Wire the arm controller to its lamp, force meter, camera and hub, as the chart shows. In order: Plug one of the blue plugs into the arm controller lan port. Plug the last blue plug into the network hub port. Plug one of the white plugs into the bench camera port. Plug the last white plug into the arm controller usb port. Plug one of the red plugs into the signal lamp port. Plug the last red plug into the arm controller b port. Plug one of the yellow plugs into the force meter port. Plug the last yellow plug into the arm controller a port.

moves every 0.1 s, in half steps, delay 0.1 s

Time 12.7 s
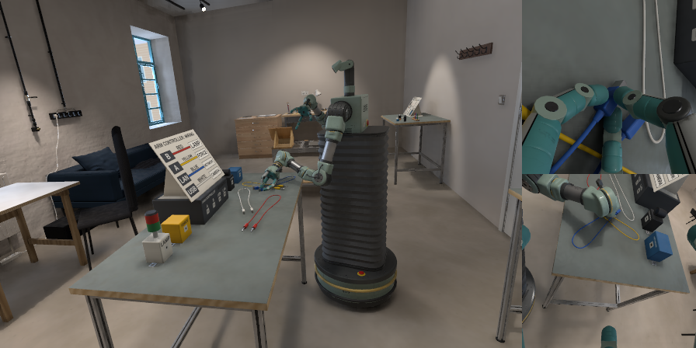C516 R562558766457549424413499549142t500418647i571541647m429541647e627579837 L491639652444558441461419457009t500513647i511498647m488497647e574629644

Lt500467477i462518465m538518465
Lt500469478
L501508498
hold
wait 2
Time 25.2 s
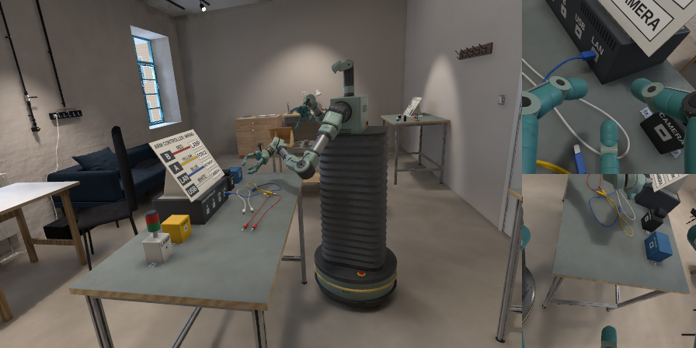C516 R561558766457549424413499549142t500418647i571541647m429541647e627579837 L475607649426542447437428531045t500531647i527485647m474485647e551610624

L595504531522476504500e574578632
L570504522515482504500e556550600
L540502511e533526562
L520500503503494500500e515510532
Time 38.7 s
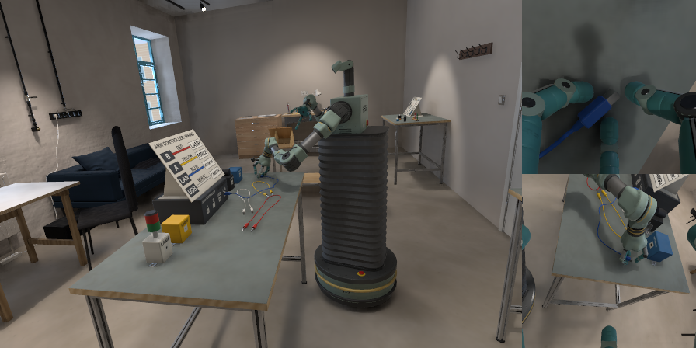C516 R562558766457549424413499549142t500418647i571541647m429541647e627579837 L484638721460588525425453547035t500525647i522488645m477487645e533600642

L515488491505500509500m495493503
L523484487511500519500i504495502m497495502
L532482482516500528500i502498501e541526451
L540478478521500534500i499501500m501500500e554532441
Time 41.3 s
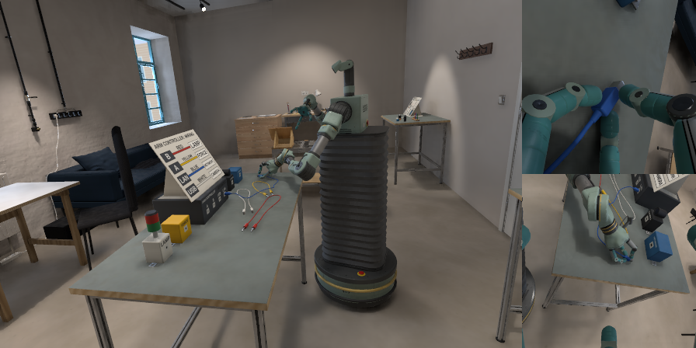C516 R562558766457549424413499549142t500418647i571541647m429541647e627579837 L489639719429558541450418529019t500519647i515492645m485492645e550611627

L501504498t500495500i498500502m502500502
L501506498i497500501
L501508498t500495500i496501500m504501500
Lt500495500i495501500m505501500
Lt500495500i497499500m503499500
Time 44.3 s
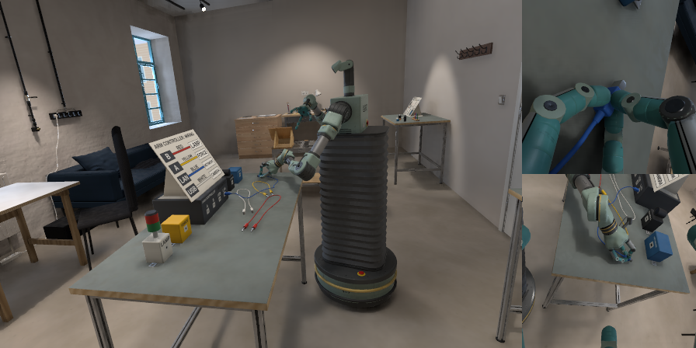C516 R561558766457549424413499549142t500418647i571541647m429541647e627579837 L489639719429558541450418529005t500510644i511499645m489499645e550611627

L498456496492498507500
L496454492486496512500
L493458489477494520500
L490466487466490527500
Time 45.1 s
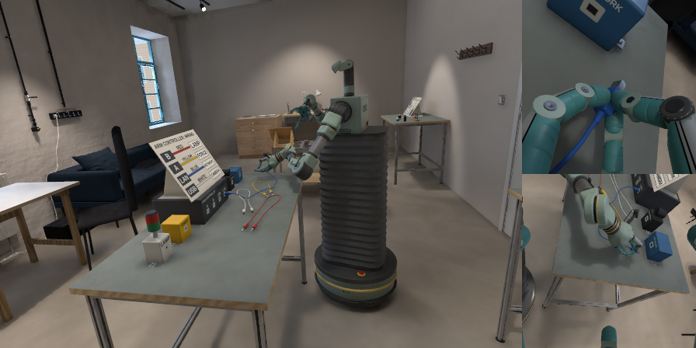C516 R561558766457549424413499549142t500418647i571541647m429541647e627579837 L485628715415548520466420550005t500510644i511499645m489499645e548612634

L483482479443486531500
L482480478441486527500
L482482478440488524500
L482482478438488520500
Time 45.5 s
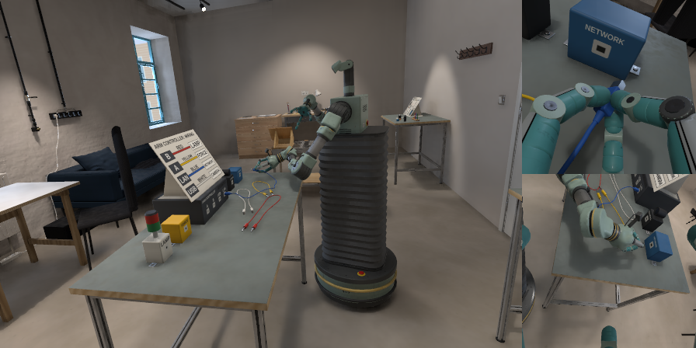C516 R561558766457549424413499549142t500418647i571541647m429541647e627579837 L481625711406535498475436572005t500510644i511499645m489499645e547614642

L481484475438486517500
L480482477438486515500
L479486478439486510500
L476494481441488507500
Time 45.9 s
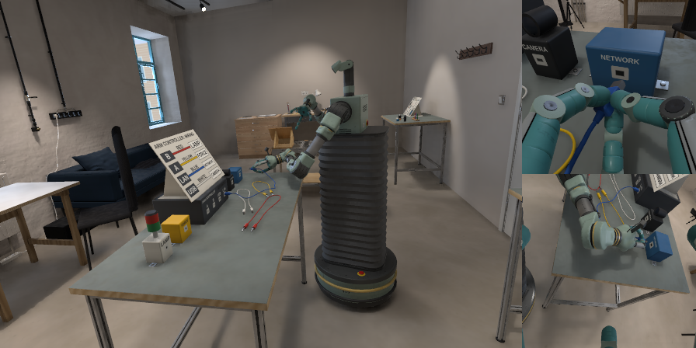C516 R561558766457549424413499549142t500418647i571541647m429541647e627579837 L478623707404521481474462589005t500510644i511499645m489499645e545614648

L473506486446488504500
L468520492452490503500
L467530497460492502500
L467538500467494500500
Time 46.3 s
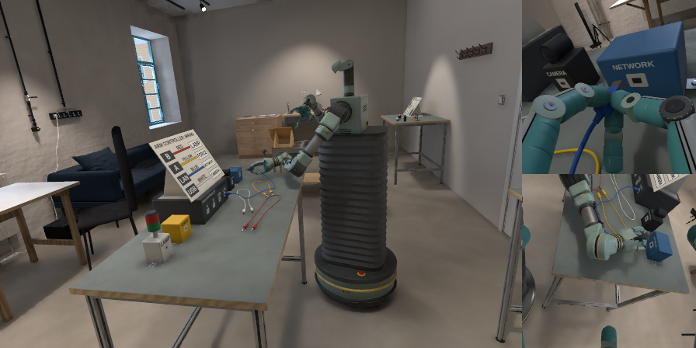C516 R561558766457549424413499549142t500418647i571541647m429541647e627579837 L473624705405511470469490595005t500510644i511499645m489499645e543612653

L473534502478496498500
L480526502486496499500
L489514501493498499500
L494506501496500499500
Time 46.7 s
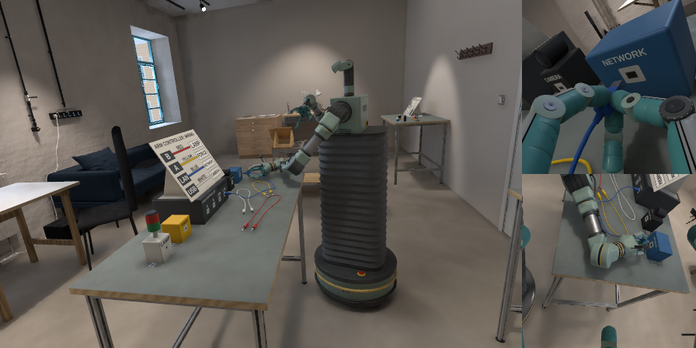C516 R561558766457549424413499549142t500418647i571541647m429541647e627579837 L468629705406506466466503594005t500510644i511499645m489499645e541611658

hold
L501498498
hold
hold
L498498499
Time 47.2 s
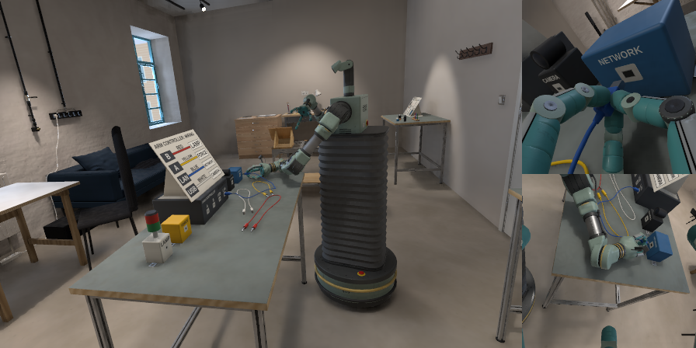C516 R562558766457549424413499549142t500418647i571541647m429541647e627579837 L468630705406506466466504594005t500510644i511499645m489499645e541611659

L490500500
L483502502501502498500
L478502503
L478502503500502497500
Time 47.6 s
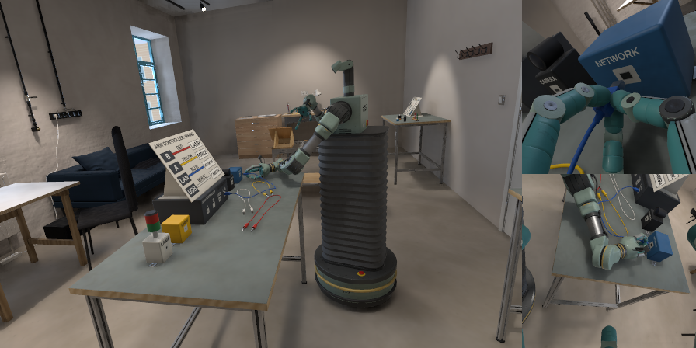C516 R562558766457549424413499549142t500418647i571541647m429541647e627579837 L466631706406507467467504594005t500510644i511499645m489499645e540611659

L478500503
L483500502
L486496502
hold
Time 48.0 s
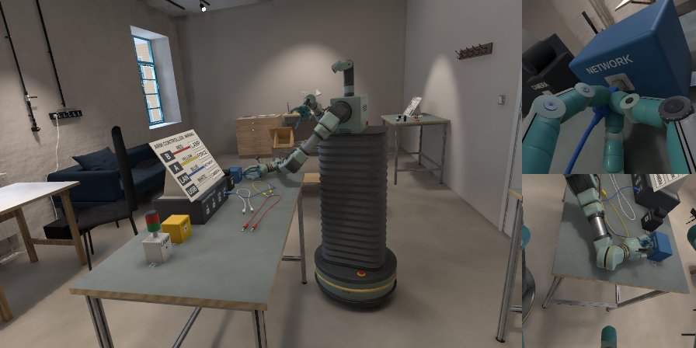C516 R561558766457549424413499549142t500418647i571541647m429541647e627579837 L462631707406507467467505594004t500508642i511499644m489500645e538609661

hold
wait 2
L492498497
L487498497
L478496498
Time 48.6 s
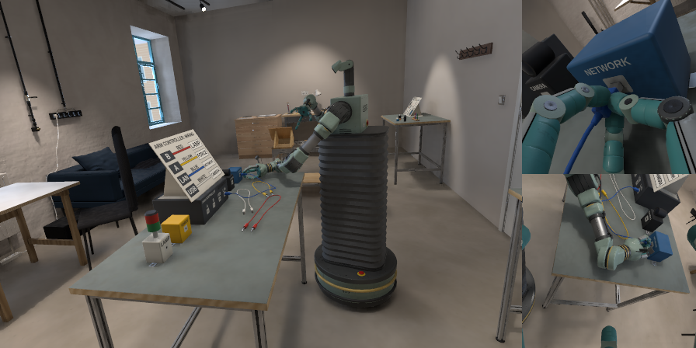C516 R562558766457549424413499549142t500418647i571541647m429541647e627579837 L462631707406508467467505594003t500507642i510499645m489500645e538608661

L476496499
L473496499
L472496496
L475496493
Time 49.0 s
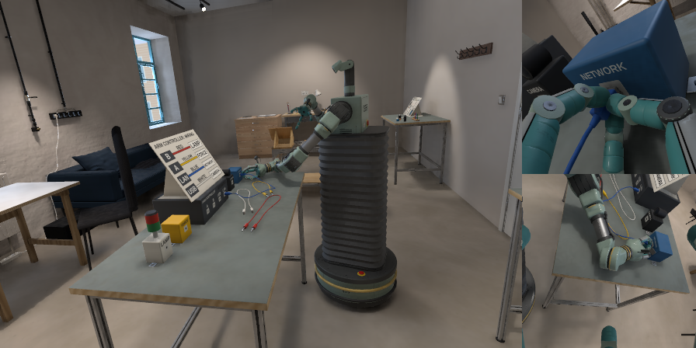C516 R562558766457549424413499549142t500418647i571541647m429541647e627579837 L460631708406508467468505594002t500505640i510498644m489500645e537607663

L479496491
hold
hold
L497494490
L506494489
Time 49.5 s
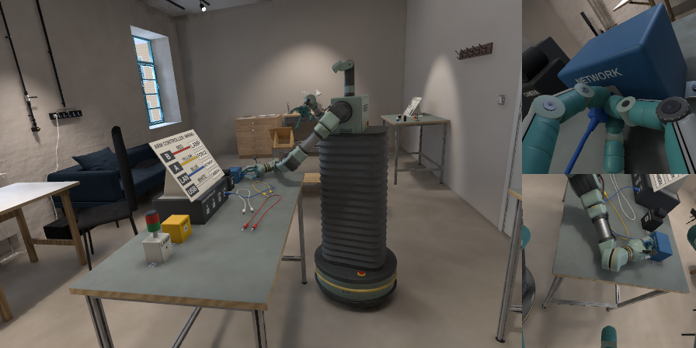C516 R562558766457549424413499549142t500418647i571541647m429541647e627579837 L459631708406508467468505595001t500504640i510499644m489500645e536607664

L507494491
hold
L505494491
hold
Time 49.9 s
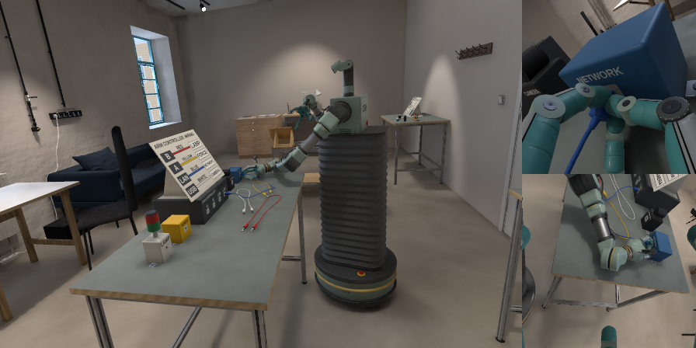C516 R561558766457549424413499549142t500418647i571541647m429541647e627579837 L459631708406508467468505595002t500505640i510499644m488501645e537607663

hold
hold
L499496494t500506503i487505492m514505492
L497496495t500499500i499500500m501500500
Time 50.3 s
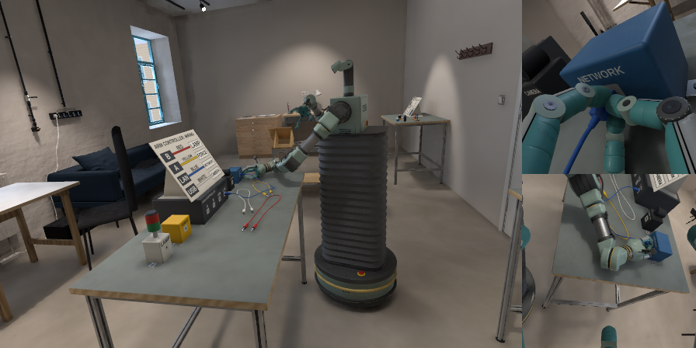C516 R561558766457549424413499549142t500418647i571541647m429541647e627579837 L459631708406508468468505595002t500505640i510500644m488501645e537607662

Lt500501500i501499500m499499500
Lt500501500i502498500m498498500
Lt500503500i503498500m498498500
L497496495t500508502i505495501m495494500
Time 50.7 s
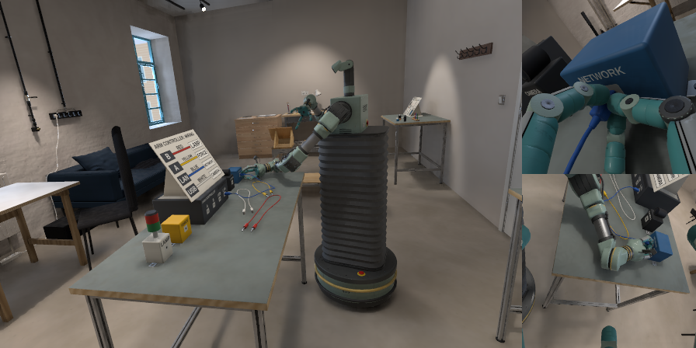C516 R562558766457549424413499549142t500418647i571541647m429541647e627579837 L459631708406508467468505594007t500507641i512499644m486501645e537607663

Lt500513504i505493501m494492501
Lt500515505i504493501m494492501
Lt500509504i503495501m495492502
Lt500514504i505495501m493489501
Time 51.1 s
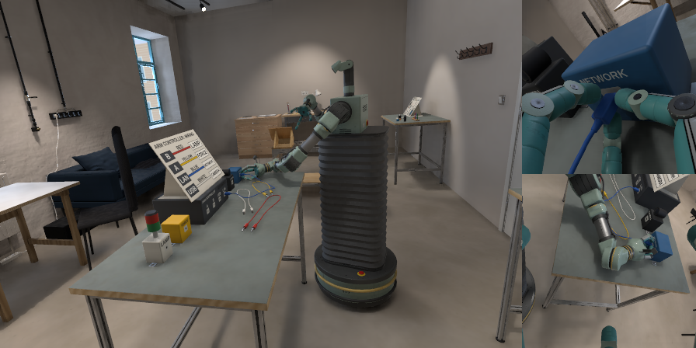C516 R562558766457549424413499549142t500418647i571541647m429541647e627579837 L459631707406508467467505594020t500516643i517492645m482493645e536607663

L503500500t500521505i509494501m487487501
L506498499t500524504m486488500
L512496501t500526504m486492500
L518496504t500525505i502498500m488494500
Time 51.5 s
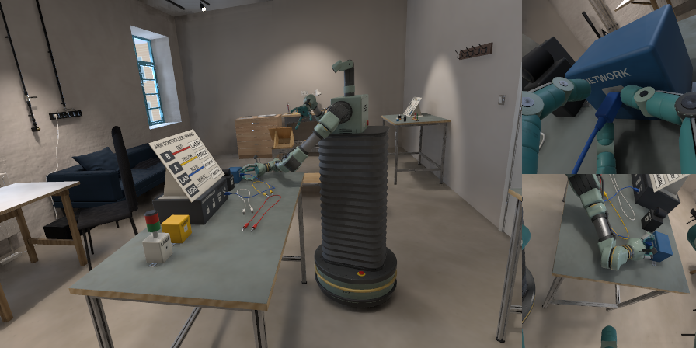C516 R562558766457549424413499549142t500418647i571541647m429541647e627579837 L460630707406507467467505594038t500522643i525486646m477482646e536607662

L525494507t500523504m490496500
L531492512504500501500t500520504m492498500
L536482516510498503500m494500500
L538472517518494504500t500509502m497503501
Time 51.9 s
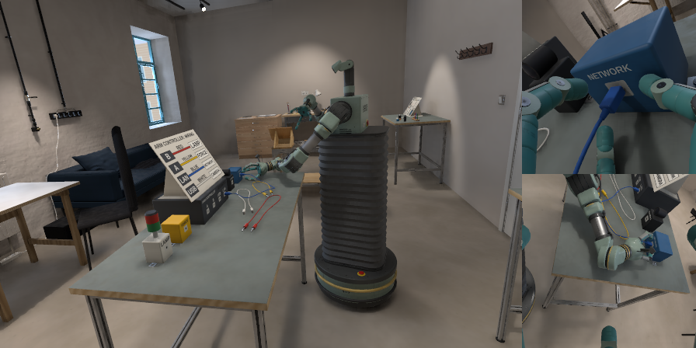C516 R561558766457549424413499549142t500418647i571541647m429541647e627579837 L464629708406508467468504595058t500542647i526485646m469477646e538608661

L536458513530488503500t500497501m500505501
L533446506540484504500t500486499m506506500
L527438495550480504500t500484498m507505500
L519434482556476506500
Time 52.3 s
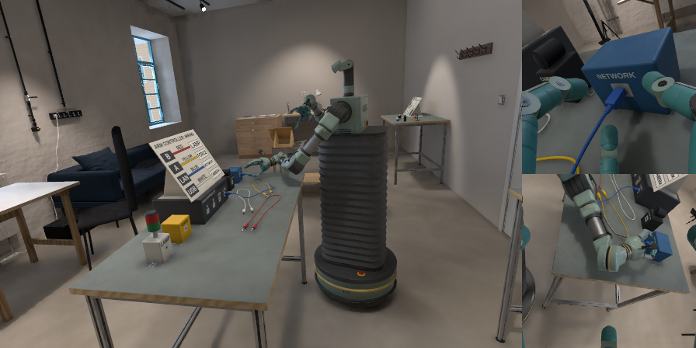C516 R562558766457549424413499549142t500418647i571541647m429541647e627579837 L469622711408513463462487592054t500539648i526485646m469483647e541612664

L512436461555470508500t500494499
L508438438551462510500
L503446406545454510500t500499500
L499452382543450511500
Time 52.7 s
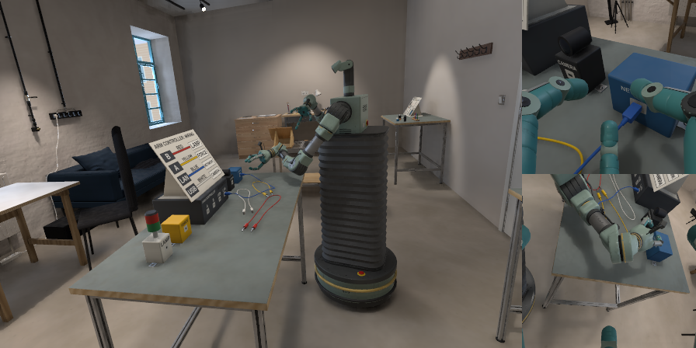C516 R562558766457549424413499549142t500418647i571541647m429541647e627579837 L471613704415523453448459575045t500531647i526485646m473485647e545615667

L496456362539446512500
L496458357536444513500
L495458351533442516500
L495460351532442517500
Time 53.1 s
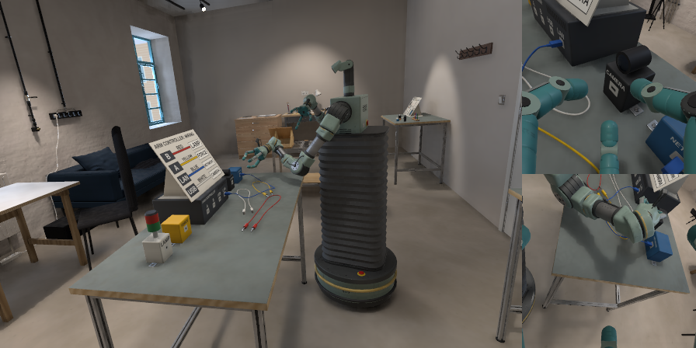C516 R562558766457549424413499549142t500418647i571541647m429541647e627579837 L470606681430531435433441545045t500531647i526485646m473485647e548617667

L495462351531442519500
L495466351530442521500
L495478351530442523500
L495492351527444527500
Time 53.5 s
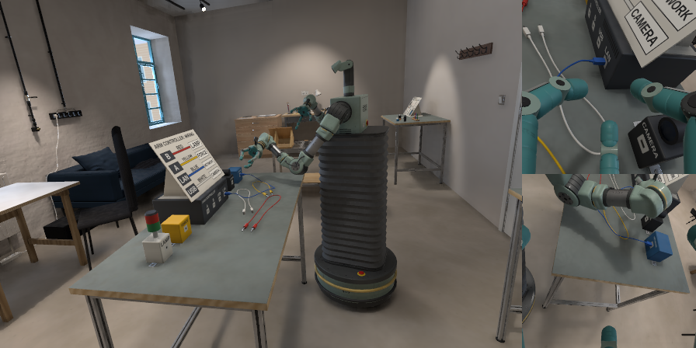C516 R561558766457549424413499549142t500418647i571541647m429541647e627579837 L469600656451538422430429510045t500531647i526485646m473485647e546615666

L494510353526444528500e474480462
L494528353523444529500
L493540350523444529500
L495548351522444530500
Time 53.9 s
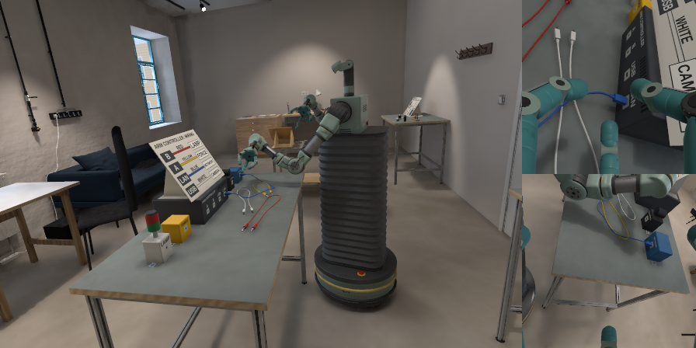C516 R561558766457549424413499549142t500418647i571541647m429541647e627579837 L468603631471544415445420477045t500531647i526485646m473485647e542612660

L495550351521444532500
L496550352518444532500
L495550354517444534500
L496552359514448534500
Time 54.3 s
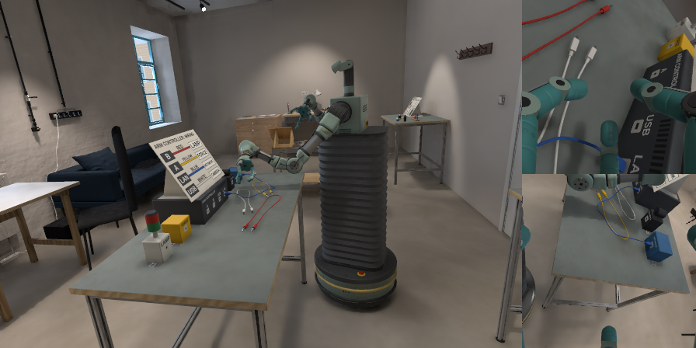C516 R561558766457549424413499549142t500418647i571541647m429541647e627579837 L467612606491551415471417453045t500531647i526485646m473485647e538608652

L496556375512454530500
L497562396510462526500
L500562429506472518500
L502558456504484511500
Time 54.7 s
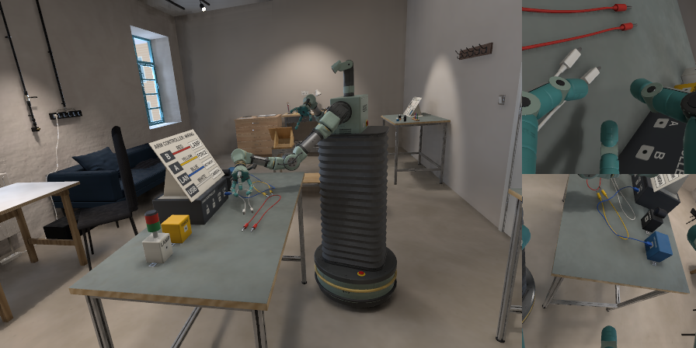C516 R561558766457549424413499549142t500418647i571541647m429541647e627579837 L466622586505557418499418443045t500531647i526485646m473485647e533601643

L502546478502492507500
L502532491
L502516497
hold
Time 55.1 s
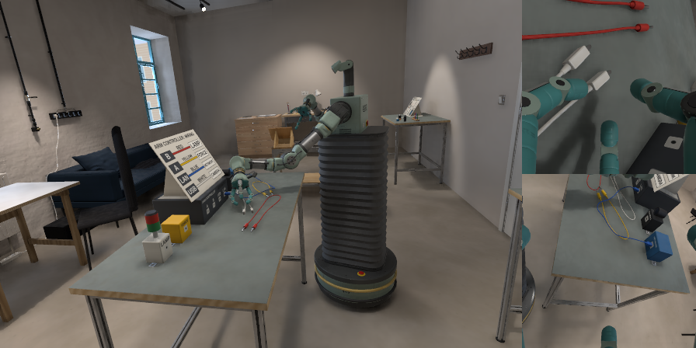C516 R561558766457549424413499549142t500418647i571541647m429541647e627579837 L466630582507558419505419442045t500531647i526485646m473485647e532598640

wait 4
L503496502
L505496504
hold
hold
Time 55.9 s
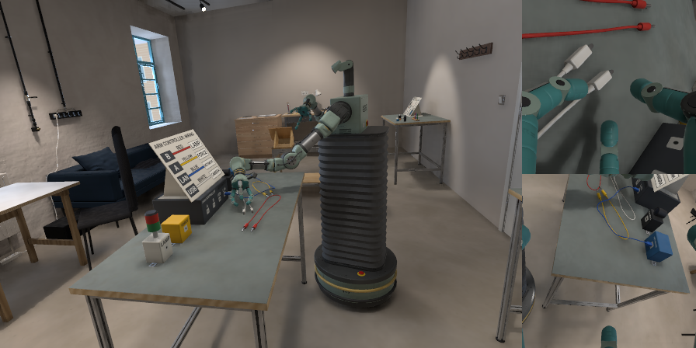C516 R561558766457549424413499549142t500418647i571541647m429541647e627579837 L466631582507558419505419442045t500531647i526485646m473485647e532598640

hold
L505502494500504500500t500496500i497502500m504502500
L507508485500506500500t500491500i493504500m508504500
L512518471500510500500t500491497i490506496m511506496
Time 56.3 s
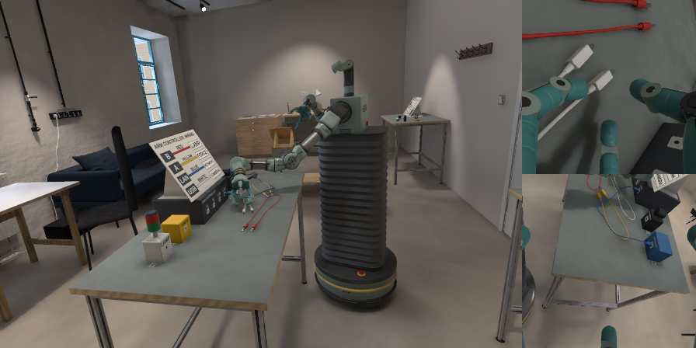C516 R561558766457549424413499549142t500418647i571541647m429541647e627579837 L466631582506558419505419442042t500529647i525486646m475486647e532599640

L514526463500514500500t500497500i498501500m503501500
L514530463500514500500t500496500i497502500m504502500
L512528471500512500500t500499502i500500502m501500502
L508522483t500497501i498501501m502501501
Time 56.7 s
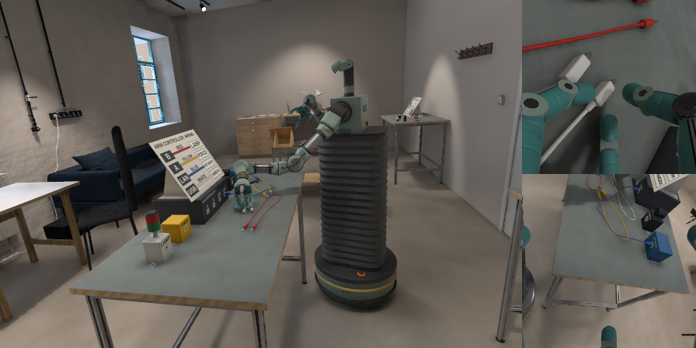C516 R561558766457549424413499549142t500418647i571541647m429541647e627579837 L468636576501558419500419442028t500522646i519489646m481489646e537602635

L506516492t500492497i490505496m510506495
Lt500481491i478513487m522513486
Lt500501500i500499501m499499501
hold
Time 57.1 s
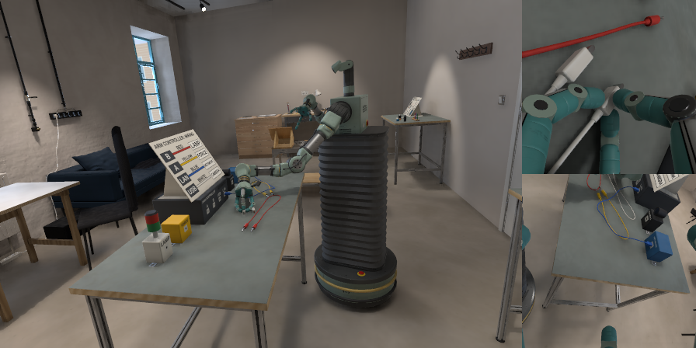C516 R561558766457549424413499549142t500418647i571541647m429541647e627579837 L468639574499558419499419442007t500510642i512495643m489496643e539603633

Lt500511505i506494505m493493505
Lt500504502i505495503m494494503
Li505495502
Li505495502m495495502
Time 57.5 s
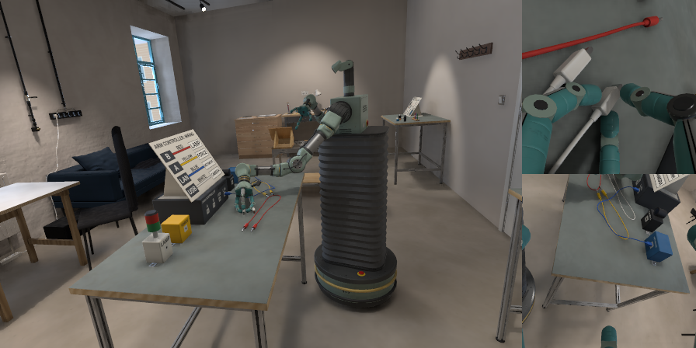C516 R562558766457549424413499549142t500418647i571541647m429541647e627579837 L468638574499558419499419442021t500520647i516492646m484492646e539603633

L502504501t500494500i496501501m503501501
L502508501i496501500m504501500
Lt500494500i495502500m505502500
Lt500494500i494501500m506501500
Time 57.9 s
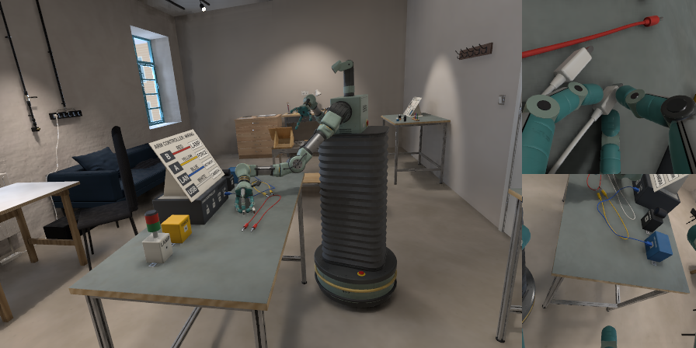C516 R561558766457549424413499549142t500418647i571541647m429541647e627579837 L468639574499558418499418442015t500515647i514494647m486494647e539603633

L503504500t500494499i495500500m505500500
Lt500498499i497499499m502499499
Lt500487492i483507489m516507489
Lt500476484i470514476m529514476
Lt500469477i464518466m537518466
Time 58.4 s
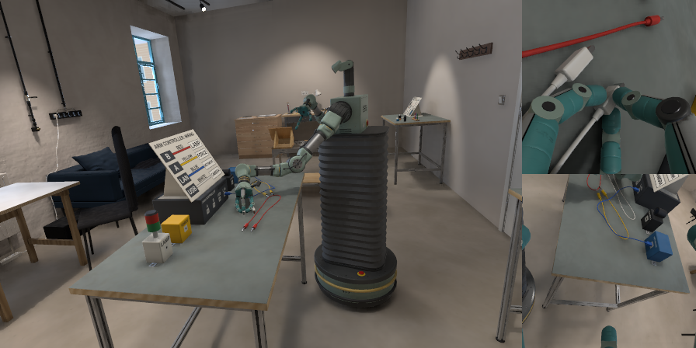C516 R562558766457549424413499549142t500418647i571541647m429541647e627579837 L468639574499558418499418442009t500512647i512496646m488496646e538603633

Lt500471479i464518467m536518468
Lt500489492i465517468
Lt500515500i471514477m528514478
Lt500513499
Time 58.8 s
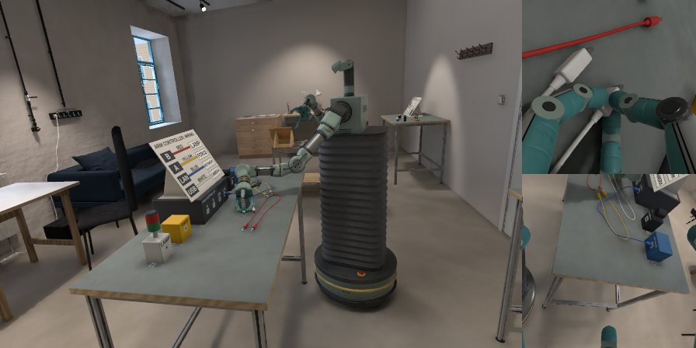C516 R561558766457549424413499549142t500418647i571541647m429541647e627579837 L468639574499558418499418442005t500509644i511497645m489497645e539603633

Lt500513499i471510479m528509480
Lt500510500i471504480m528504481
Lt500502502i471503481
hold
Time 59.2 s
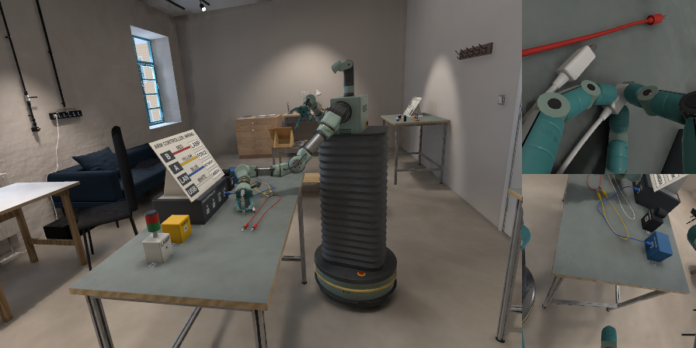C516 R561558766457549424413499549142t500418647i571541647m429541647e627579837 L468640574499558419499419442017t500526644i511505643m489505643e539603633

hold
hold
hold
L502490501
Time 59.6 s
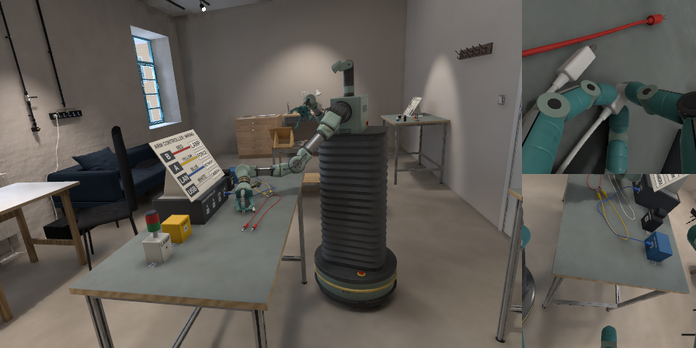C516 R561558766457549424413499549142t500418647i571541647m429541647e627579837 L468640574499558419499419442017t500525646i511505643m489505643e539603633

L502482501
L503472502500502500500
L505462507500504497500
L505458519496510492500
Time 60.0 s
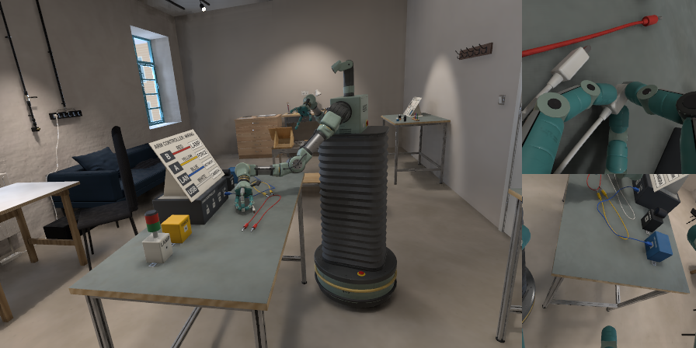C516 R561558766457549424413499549142t500418647i571541647m429541647e627579837 L468637574499558419499419442017t500525646i511505643m489505643e539603633

L502456532494516485500
L502464552490526477500
L503470568488534470500
L501480582484540465500
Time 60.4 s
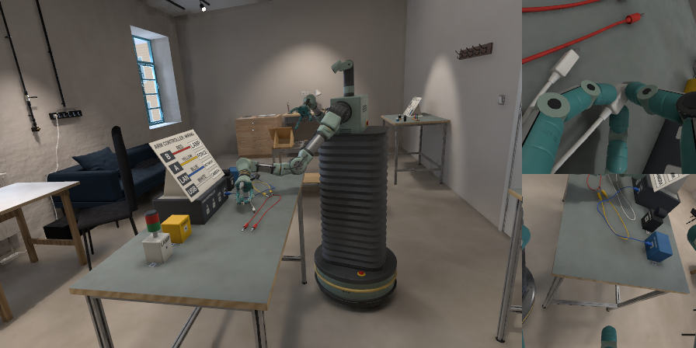C516 R561558766457549424413499549142t500418647i571541647m429541647e627579837 L468631580495555417485417446017t500525646i511505643m489505643e540606634

L502482591481544462500
L503486594478548463500e530530513
L503486594477548461500e531526506
L503488594476548463500
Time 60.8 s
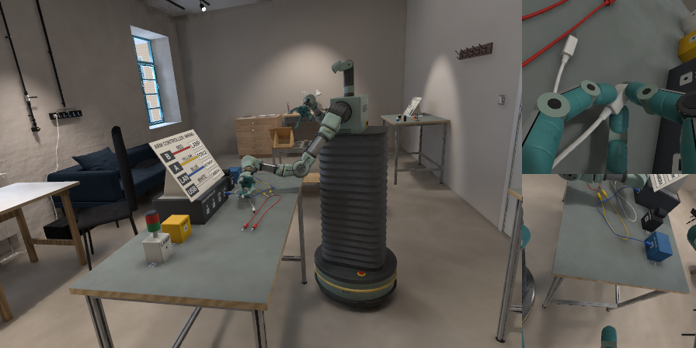C516 R561558766457549424413499549142t500418647i571541647m429541647e627579837 L468628595484548414456419463017t500525646i511505643m489505643e545612638

L503488594474548465500
L503488594473548466500
L501488592470548467500
L501488592469548468500
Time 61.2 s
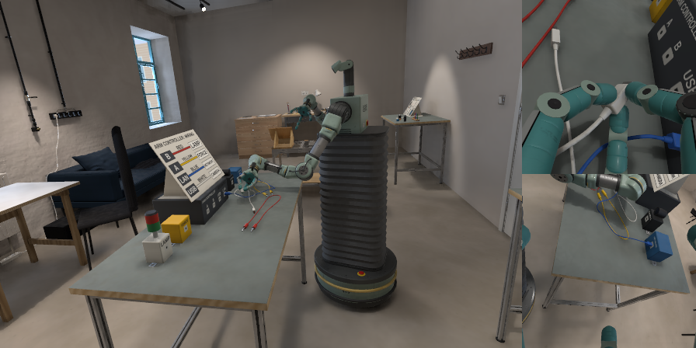C516 R561558766457549424413499549142t500418647i571541647m429541647e627579837 L468626611469540414433426490017t500525646i511505643m489505643e551616638

L502488591468548470500
L504488592467548471500
L502488591465548473500
L502488591463548476500
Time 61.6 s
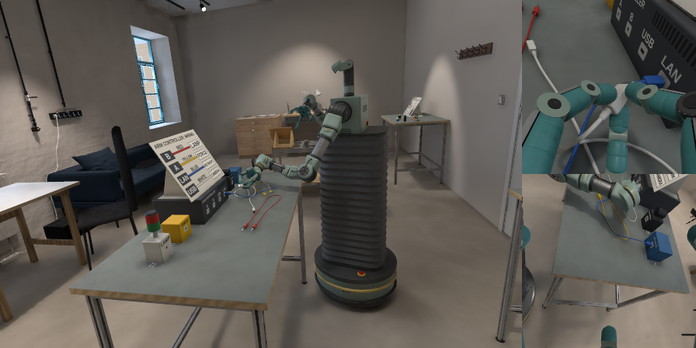C516 R561558766457549424413499549142t500418647i571541647m429541647e627579837 L467624627451531418423441524017t500525646i511505643m489505643e554617636

L502488591462550478500
L502486591460550479500
L502488591462548480500
L502486588461548482500
